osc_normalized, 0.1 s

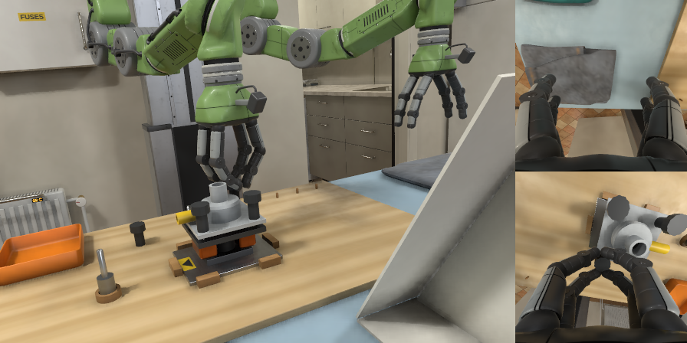R 535 -97 119, 0 0 -100, 25 -97 0, 0, tips 18 -9 145, 18 7 145, -18 8 145, -18 -8 145. L 479 386 153, 0 0 -100, 0 -100 0, 126, tips 18 74 147, 18 -74 147, -18 -74 147, -18 74 147. Base. Camera 1091 -290 280, -89 38 -25, 41 91 -9

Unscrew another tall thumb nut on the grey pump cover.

[-0.001, -0.001, 0.011, 0.000, 0.000, -0.357, 0.83, 0.000, 0.000, 0.000, 0.000, 0.000, 0.000, 0.000, 0.006, 0.002, 0.000, 0.000, 0.000, 0.000, 0.000, 0.000, 0.000, 0.000, 0.000, -1.00, 0.000, 0.000, 0.000, 0.000, 0.000, 0.000, 0.000, 0.000, 0.000, 0.000, 0.000, 0.000, 0.000, 0.000, 0.000]
